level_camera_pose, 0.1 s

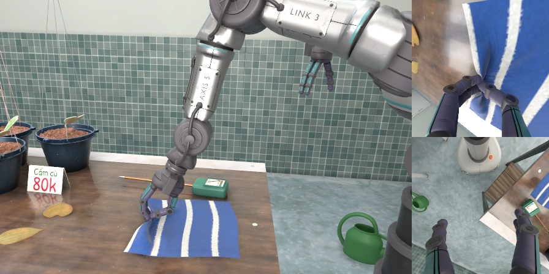R 251 113 753, 0 100 0, -78 0 -62, 83, tips 0 -50 96, 8 49 97, -8 49 97. L -91 321 550, -44 90 -2, 90 44 4, 0, tips 0 3 94, 8 -4 95, -8 -4 95. Camera 343, 1 29 96, 100 -3 0
R563528438500600500422500438083t500500500i500500500m500500500 L477580387456590498590544504000t500500500i500500500m500500500

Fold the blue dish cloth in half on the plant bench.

L478580387443582498582557503000t500490494i500509495m500509496
